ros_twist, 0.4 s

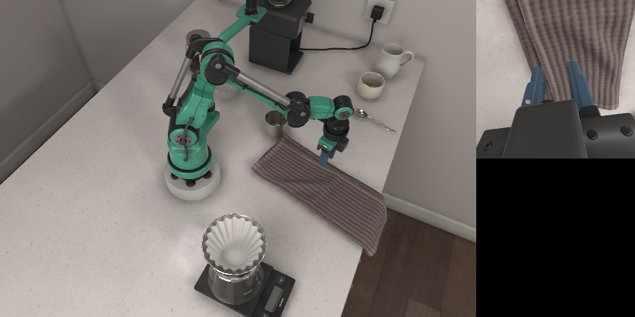R 306 157 88, 0 0 -100, -23 -97 0, 24. Camera 366 -446 841, -27 53 -80, 89 46 0

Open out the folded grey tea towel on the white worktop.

twist: {linear: {x: -0.166, y: 0.056, z: -0.031}, angular: {x: 0.00, y: -0.01, z: 0.03}}
gripper: {position: 0.024}
